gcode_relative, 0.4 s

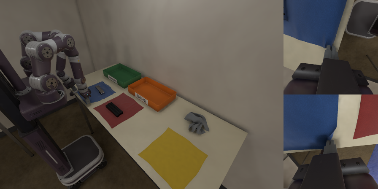R 267 -86 21, 0 1 -100, 5 -100 -1, 2. L 260 150 20, 25 -2 -97, -97 0 -25, 4. Base. Camera 31 -1020 760, 53 58 -62, 73 -69 -3

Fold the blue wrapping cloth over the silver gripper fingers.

T1 G91 G1 X-1.4 Y0.6 Z1.0 A-0.1 B-0.4 C-0.1 S17.0
T2 G91 G1 X-0.8 Y-1.5 Z1.6 A0.0 B0.4 C0.1 S18.6
